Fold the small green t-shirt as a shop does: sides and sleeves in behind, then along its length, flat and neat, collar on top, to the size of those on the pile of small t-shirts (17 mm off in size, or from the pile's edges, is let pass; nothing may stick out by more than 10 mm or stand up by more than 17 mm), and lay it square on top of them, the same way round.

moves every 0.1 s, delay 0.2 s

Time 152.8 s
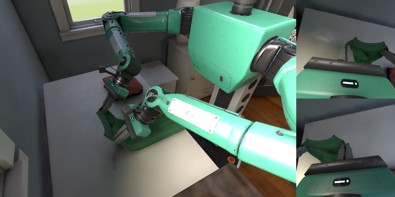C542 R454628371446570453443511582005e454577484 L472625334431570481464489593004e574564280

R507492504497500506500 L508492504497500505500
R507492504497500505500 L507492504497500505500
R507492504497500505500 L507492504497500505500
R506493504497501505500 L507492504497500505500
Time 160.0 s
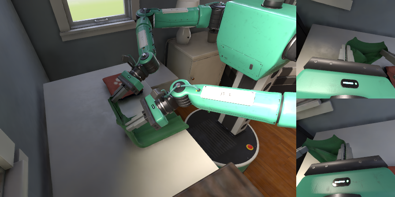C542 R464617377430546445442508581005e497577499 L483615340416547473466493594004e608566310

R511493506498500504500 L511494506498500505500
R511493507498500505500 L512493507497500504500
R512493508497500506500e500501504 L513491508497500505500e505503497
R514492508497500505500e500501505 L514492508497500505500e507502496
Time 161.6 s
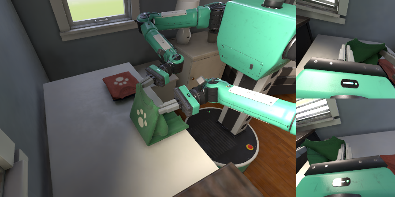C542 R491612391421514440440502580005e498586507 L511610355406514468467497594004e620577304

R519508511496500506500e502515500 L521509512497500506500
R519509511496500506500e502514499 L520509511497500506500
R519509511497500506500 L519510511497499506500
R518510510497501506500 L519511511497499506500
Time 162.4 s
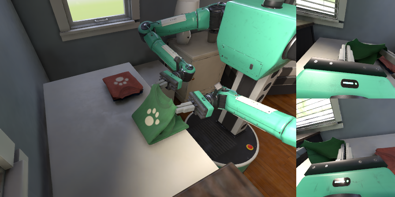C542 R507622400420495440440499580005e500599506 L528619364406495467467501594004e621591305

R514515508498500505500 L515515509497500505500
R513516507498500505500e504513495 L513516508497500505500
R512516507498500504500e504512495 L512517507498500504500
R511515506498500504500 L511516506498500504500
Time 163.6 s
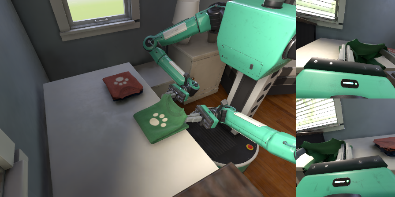C542 R519642407422478441440496580005e508618505 L541641371408478468467503594004e623613311

R503510502e507513506 L503511502499500501500e506512504
R503508502499500501500 L503508502e510514503
R502507501 L502507501500500501500e508512503
L501504501
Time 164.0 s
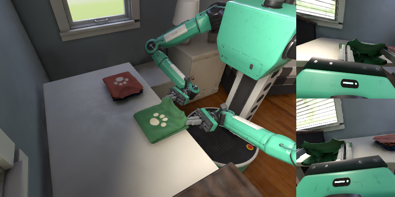C542 R520646407423476441440496580005e510623507 L542645372408476469467504594004e624617312

hold
R501499501
L501499500
hold
hold
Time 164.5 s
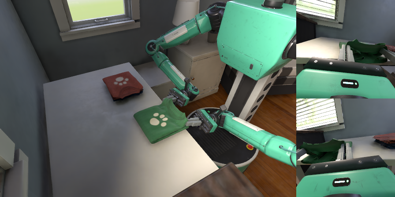C542 R520647407423475441440496580005e511625507 L542647372408475469467504594004e627620313

R501499501499500502500 L501499501499500502500
R501499501498500504500 L501499501498500504500
R501499501498500505500e503505500 L501499500497500505500
R501499501497500505500e505508503 L501499500497500505500
R501499501497500506500 L502499501497500506500
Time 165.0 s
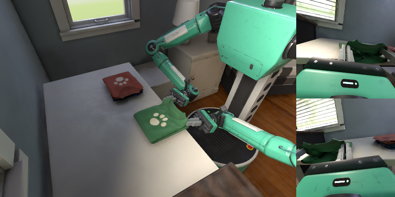C542 R520647407424472442440496580005e511625507 L542647372409472469467504594004e626620313

R502499501496500507500e506508502 L502499501496500507500e503509505
R502499502496500507500 L501499501496500507500e506512505
R502499502497500507500 L502499501496500507500
R501499501497500507500e503505499 L502499501496500507500
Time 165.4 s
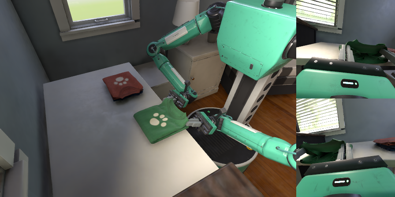C542 R521647407427461443441494580005e514629508 L543647372413461471466506594004e627624315

R501499501497500506500 L502498501497500506500
R502499501497500505500e506508503 L502499501497500505500
R502499501498500504500 L501499501498500504500
hold
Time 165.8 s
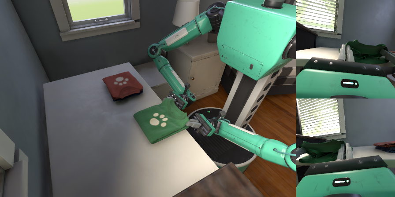C542 R521647408431453445441492580005e515631507 L543647372416452473466508594004e627626316

L501499500
hold
hold
R500499501499500500511 L501500501500500500512
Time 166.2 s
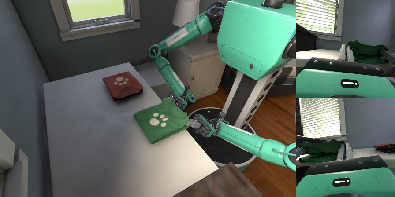C542 R522647408433449446441491581005e516632508 L543647372418449474466508594004e626626317

hold
hold
hold
hold
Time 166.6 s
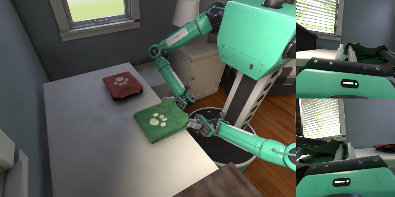C542 R521647408433449446441492581016e516632508 L543647372418449474466508594016e626626317

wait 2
R503499502501500499500 L503498502500500499500
R506499504502501498500 L506498503501499498500
R508498505502501497500 L508499504502499496500
R509498506502500496503 L510499505502500495500
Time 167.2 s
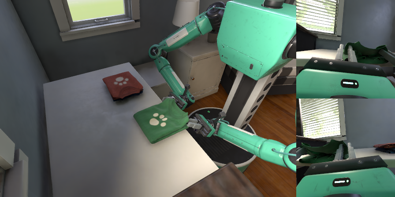C542 R522647408432450446441492581016e516632509 L544646373418450474466508594016e627626317

R511498507502500495500 L512498505502500495500
R512498508503500495500 L513498506503500495503
R513498508503500494500 L513498507503500495500
R513499508503500494500 L513499507503500494500
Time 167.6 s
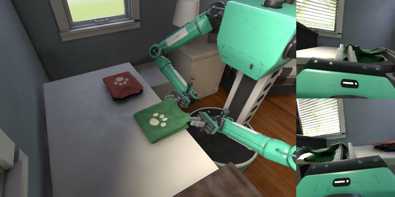C542 R526647411429457445441493581019e517633512 L548646375414457472465507594016e631627316

R512498508503500494500 L514499507503500494500
R512498508503500495500 L513498507503500495500e512504498
R512499507502500495500 L512498506503500495500
R511499506502500495500 L511499505502500495500
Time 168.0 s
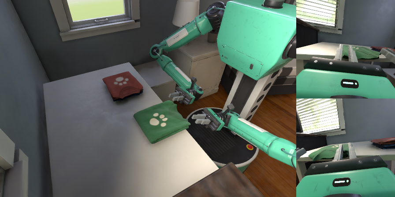C542 R531646414426465443441494580019e518634514 L554646377411465470466506594019e633627315

R508498505502500496500 L509499504502500496500
R506498504501500498500e504504506 L507499504
R504499503 L504499503501500499500
L501499501
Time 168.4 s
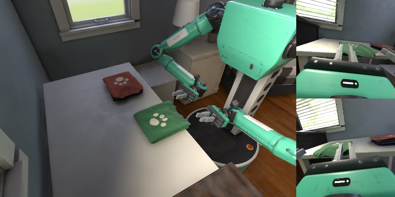C542 R535646416423473442441496580019e519636516 L558646379409473469466505594019e637628315

R500499501500500500500
hold
R501499500
R501500500502500501500 L501499501498500499500
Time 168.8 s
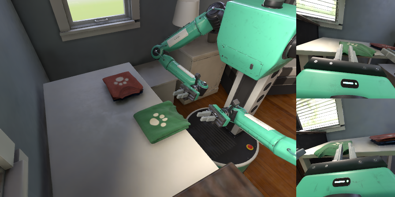C542 R536646417423474442441496580019e520637517 L559646380409474469466504594019e638628315

R501500500503500502504 L501500501496500498504
R501500500504500504500 L500501501495499497500
R501501499505500505504 L500501502494499497503
R501501499507500505500 L500500502493499496500
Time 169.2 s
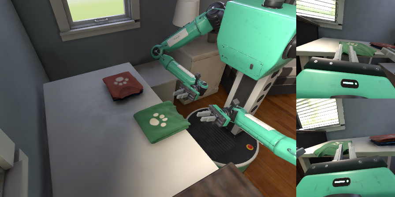C542 R536646417424474441441492580023e520636517 L559646380408475469466509594023e638628314

R502501500507499505504 L500501502492498496504
R502501500508499506500 L500501502491498495500e495497500
R501502499508500507504 L500502502491499495504
R501502498509500507500 L500502502490499495500
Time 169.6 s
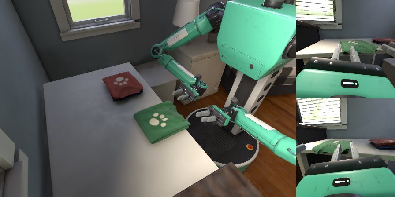C542 R536647416426474438441479578030e519635518 L559647380408477469465521591030e637628314

R502502498510500508504e494494498 L500502502489498494504
R502501499510499508500 L499501503489498493500
R502502499510499508504 L499502503488498493504e493497500
R502502499511500509500 L500502503488498493500
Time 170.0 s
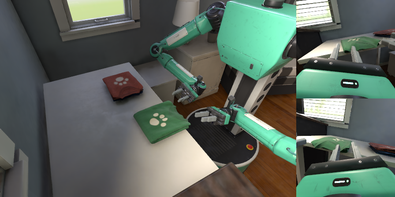C542 R537648416429475434445462574038e517632518 L558648381406481470465538585038e636627314

R501502499511500509505 L500502502488497493505e500502501
R502502499511499509500 L500503502487497493500
R502503498512499510504e494491498 L499503502487498493504
R501502498512500510500 L499502502487498493500
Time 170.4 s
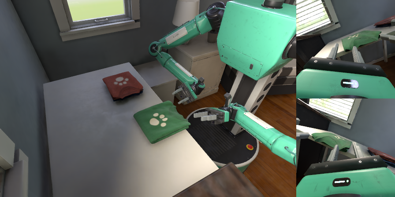C542 R537649415433478430450443566047e516630518 L558649382406485470467557575047e634627315

R501502498511500509504 L499502502486498493503
R502502499512500509500 L500503503486498492500e501504502
R502502499512499510503 L500502503487497492504e506508503
R502502499512499510500 L500502503487497493500
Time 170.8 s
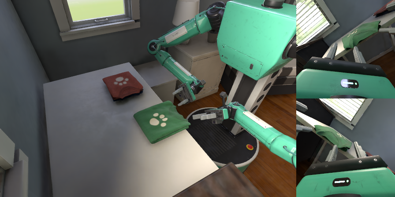C542 R538651414436481426458428555055e514627518 L557650382405488470471573562054e633627315

R502502498511500509500e495492496 L499503503487498493500
R502503498511500509500 L499503502488498493500
R501503498511499509504 L498502501488498493504
R500502498511499508500 L498502501488498493500
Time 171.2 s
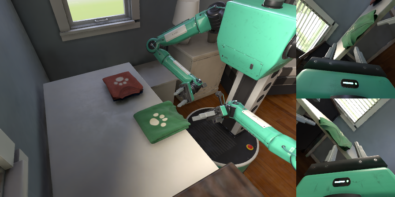C542 R538652413439486422471412539058e512624516 L556652384406493468479588543058e633629317

R499501497510500508500e494492495 L497502500488498494500
R499502496510500508500 L495502500489498494500
R498502496509500508500 L494502499490498494500e497502502
R497502497509500507500 L494501498490498495500e504505503
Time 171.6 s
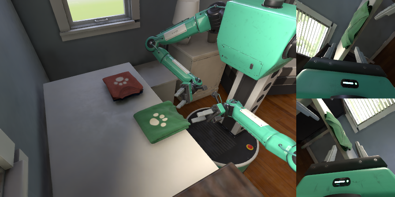C542 R538653412441491420481405525062e510621516 L555653384406496466486595528062e631629317

R496501496508499506500 L494501498491498495500e502504502
R496500495507499506500 L494501498492499495500
R496501496507500505500 L493501497492499496500
R496501496506500505500 L493501497493499497500
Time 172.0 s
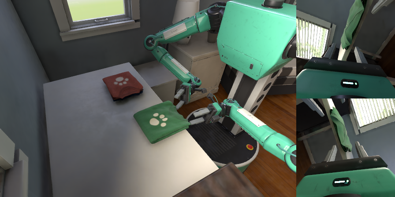C542 R536654410442496419491401512062e508618514 L552654383407499463494599513062e630630318

R495500496505500504500 L493501497495499497500
R495500497504500503500 L493500497496499498500
R495500497 L493499497497499499500
R495500497501500501500e497494495 L494499497
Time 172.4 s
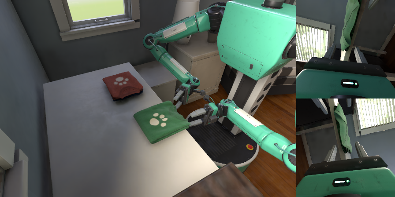C542 R534655408442499418499400502062e507615513 L548655381408500461499600502062e628629318

R496499497e497495496 L494499496
R497499497 L495500496
R497499498 L495500497
R497499499 L496499498
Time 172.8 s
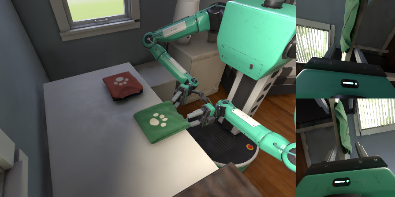C542 R532655407442500418500400500062e506614511 L546655380408500461500600500062e627628318

R498499499 L497499499
R499499499 L499499499
R499499499 L499499500
L500499500
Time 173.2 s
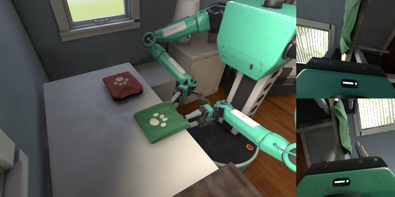C542 R530655406442500418500400500062e506614512 L543655379408500461500600500062e627628318

hold
hold
hold
R501499500500500500497 L501499500500500500497
R500499500 L500499500
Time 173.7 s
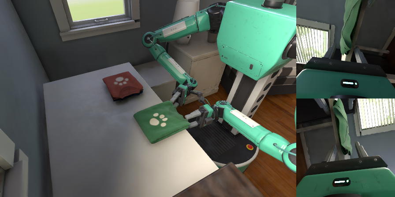C542 R530655406442500418500400500062e506613511 L543655378408500461500600500062e627627318

R500499500500500500495 L499499500500500500495
R499499500 L499499500
R499499500 L499499500e497496499
R499499499 L499499499
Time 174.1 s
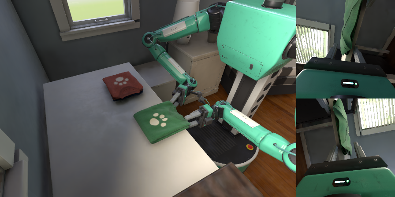C542 R529655406442500418500400500053e506613512 L543655378408500461500600500054e626627318

L498499499
R499499499 L498500499
hold
R499499500 L499499500
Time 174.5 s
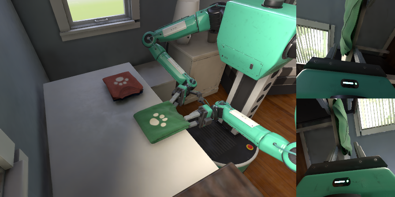C542 R529655405442500418500400500053e506613511 L542655378408500461500600500054e626626318

R499499500 L499499499
L499499499
R500499500
hold
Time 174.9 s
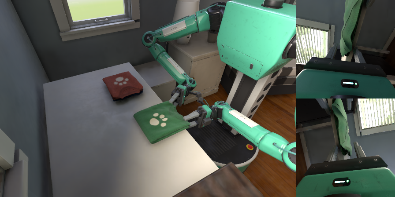C542 R528655405442500418500400500053e505613512 L541655377408500461500600500054e626626317

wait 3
R500499500500500500496 L500499500500500500495
hold
L500499500
R501499500
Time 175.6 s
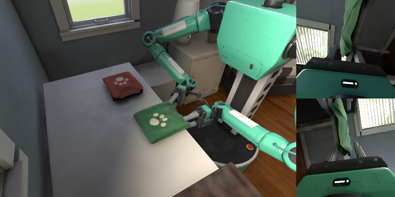C542 R528655405442500418500400500049e505612512 L541655377408500461500600500049e625626317

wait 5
R501500500500500500495 L501499500500500500495
hold
R500499501500500500495 L501499501500500500495
hold
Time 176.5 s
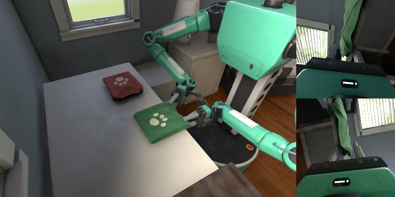C542 R528655405442500418500400500044e505613511 L541655377408500461500600500046e625626317

R501499501500500501495 L501499501500500500495
hold
R501500500500500500497 L500499500500500500495
R500499500
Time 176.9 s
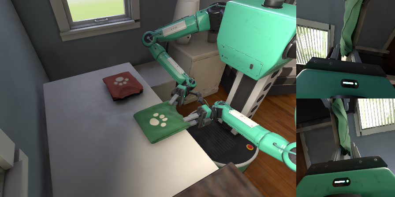C542 R528655405442500418500400500034e505613512 L541655377408500461500600500036e625626317

R500499500500500500495 L501499500500500500495
hold
R501499500500500500497 L501500500500500500497
hold
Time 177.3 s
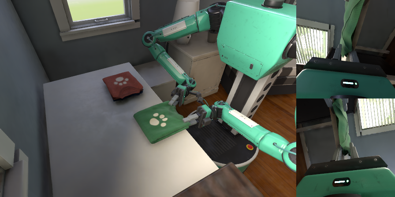C542 R528655405442500418500400500026e505613512 L541655377408501461501600500026e626626317

hold
hold
R501499500499500500495 L501499501500500500495
hold
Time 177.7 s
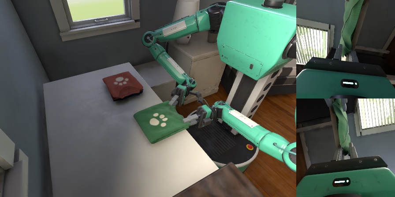C542 R528655405442500418500400500023e505613512 L541655377408501461501600500023e626626317

hold
R500499501 L500499500
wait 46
R501499500500500500495 L501499500500500501495
hold
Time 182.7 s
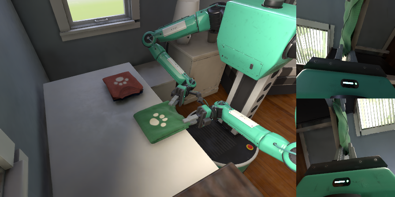C542 R528655405442500418500400500018e506613512 L541655377408501461501600500018e626626317

R501499500500500500495
L501499501500500500497
hold
hold
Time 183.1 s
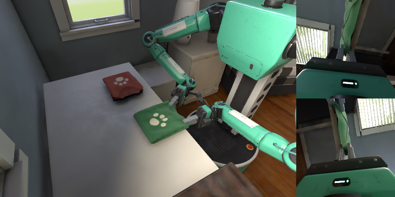C542 R528655405442500418500400500012e506613512 L541655377408500461500600500010e626626317

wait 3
L500499500499500500503
hold
L501499500500500500497
hold
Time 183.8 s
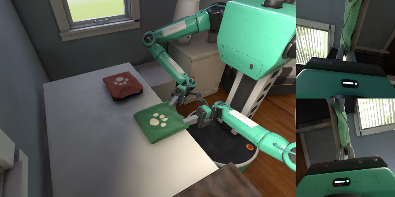C542 R528655405442500418500400500012e506613512 L541655377408500461500600500013e626626317

hold
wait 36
R500499501500500500497 L501499501500500500497
R500499501500500500497
R501499500500500501497
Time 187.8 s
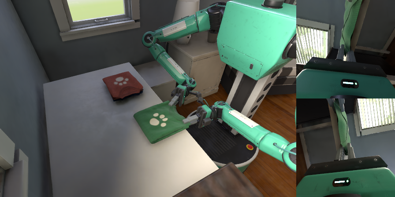C542 R528655405442500418500400500012e506613512 L541655377408500461500600500011e626626317

hold
hold
L500499500500500500497
R501500501500500500497 L500499500500500500505
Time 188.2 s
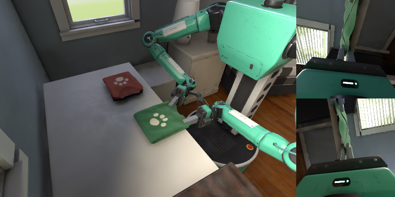C542 R528655405442499418501400500007e506613512 L541655377408500461500600500009e626626317

L501499500500500500505
hold
R500499500500500500505
hold
hold
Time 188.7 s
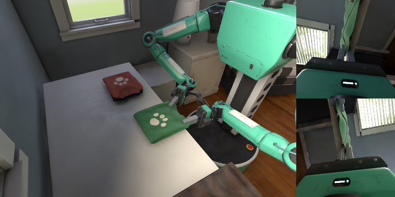C542 R528655405442500418500400500006e506613512 L541655377408501461501600500008e626626317

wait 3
R501497500501500498500 L501497501501500498500
R501494500503500496500 L501495501502500496500
R501492501503500494500 L501493500503500495500
R501492501503500494500 L501492500503500494500
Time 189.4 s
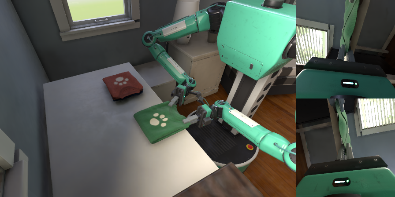C542 R528654405442502418498400499006e505613512 L541654377408503461503600501008e626626317

R501491500504500493500 L500492500504500493500
R500490500505500492500 L500491500504500492500
R499489500505500491500e494482502 L500490500505501491500
R499488499505500490500 L499489500505500490500
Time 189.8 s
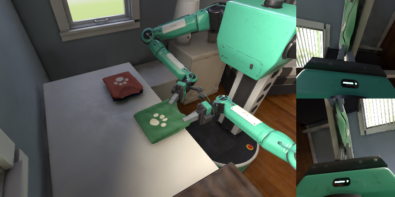C542 R528651405443514419486401492006e504607514 L541651377409516461514599507008e626622315

R499488499506499490500 L499489499506500490500e495485494
R498488499506499489500 L498488499506500489500
R497487498507500488500 L497487499506500488500
R496487498507500488500 L497488498507500488500
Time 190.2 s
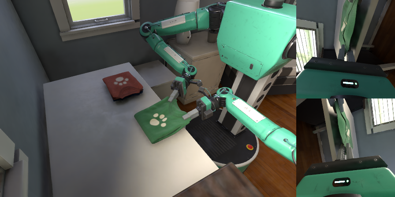C542 R527646404446527420473405486006e502601515 L540647377412531463527595515008e625618313

R496487497507500488500 L496488497507500488500
R496486497507500488500e495470500 L495487498507500487500
R495486497507500488500e496468499 L494487498507500487500
R494486497507500488500e497468501 L494487497506500488500
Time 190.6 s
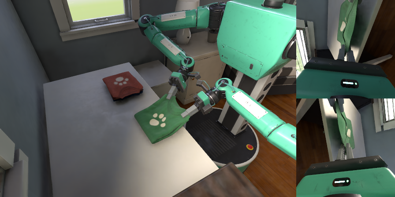C542 R525641403453545424456413476006e500591517 L538642375420550467544587524008e623611311

R493486497506500489500 L494487496506500489500
R493486496506500489500 L494487496506500490500
R493486496506500490500 L493486496506500490500
R493485496506499490500 L493486496505501490500
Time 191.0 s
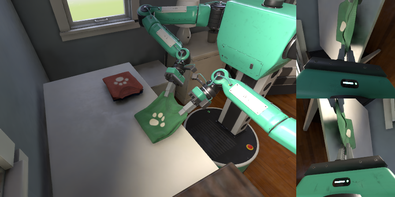C542 R521635401463561430440426468006e498575517 L534636374431568473560573532008e620602309

R492486496505499491500 L492487496505501491500
R492486495504500492500 L492486496505500492500
R491487495504500492500 L492487496504500492500
R491487495504500493500 L491487495503500493500
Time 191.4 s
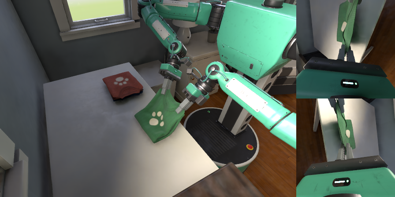C542 R518629399471569434432437463006e498566518 L531631372440577479569563537008e618598308

R491487495504500494500 L491487495503500494500
R491487495504500494500 L491487495504500494500
R490487495503500494500e503483495 L490488495504500494500
R490488494503500495500 L490488494503500495500e492488502
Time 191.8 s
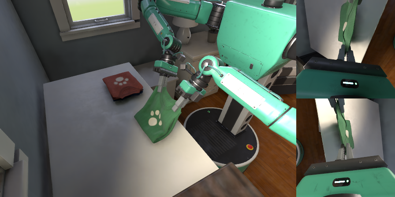C542 R513623397480576439425448459006e500556516 L526625369450585484575552540008e614592309

R490489494503500495500 L490488494502500495500
R491489495503500495500 L491489495502500495500
R490488495502500495500 L491490495503500496500
R490489494502500496500 L490489495503500496500
